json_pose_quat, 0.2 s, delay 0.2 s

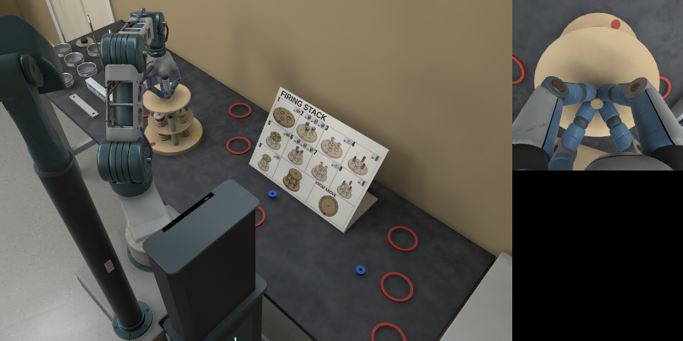R 526 -393 965, -1 -1 -100, 94 -35 0, 10, tips 0 -15 157, 14 0 157, 0 14 157, -15 0 157. Base. Camera -548 265 1907, 47 -48 -74, -72 -70 0
{"arm": {"position": [0.526, -0.393, 0.965], "rotation": [0.003, 0.823, 0.568, -0.006], "gripper": 0.010, "thumb": [0.000, -0.015, 0.157], "index": [0.014, 0.000, 0.157], "middle": [0.000, 0.014, 0.157], "ring": [-0.015, 0.000, 0.157]}, "base": [0.000, 0.000, 0.000]}

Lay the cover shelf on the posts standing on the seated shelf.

{"arm": {"position": [0.526, -0.394, 0.944], "rotation": [0.002, 0.818, 0.575, -0.003], "gripper": 0.000, "thumb": [0.000, -0.003, 0.150], "index": [-0.005, 0.002, 0.147], "middle": [0.002, -0.004, 0.146], "ring": [0.007, 0.002, 0.144]}}
